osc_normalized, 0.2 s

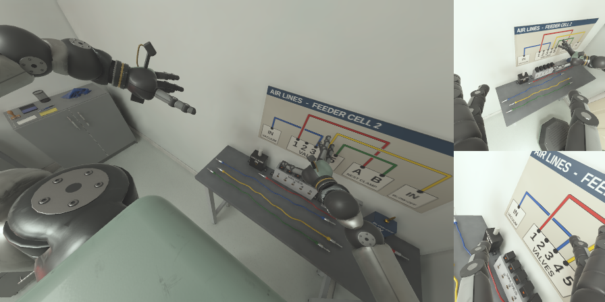R 616 49 338, 75 61 -23, 62 -54 57, 126, tips 0 -76 145, 23 103 129, 0 74 147, -23 103 129. L 393 413 558, 71 -44 -55, -50 -86 4, 126, tips 0 76 145, 23 -103 129, 0 -74 147, -23 -103 129. Base. Camera 117 49 804, 54 40 -74, 59 -81 0

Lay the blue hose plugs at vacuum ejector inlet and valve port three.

[-0.009, -0.272, -0.180, 0.209, 0.291, -0.306, -1.00, 0.000, 0.000, 0.000, 0.000, 0.000, 0.000, 0.000, 0.000, 0.000, 0.000, 0.000, 0.000, 0.000, 0.000, 0.000, 0.000, 0.000, 0.000, -1.00, 0.000, 0.000, 0.000, 0.000, 0.000, 0.000, 0.000, 0.000, 0.000, 0.000, 0.000, 0.000, 0.000, 0.000, 0.000]
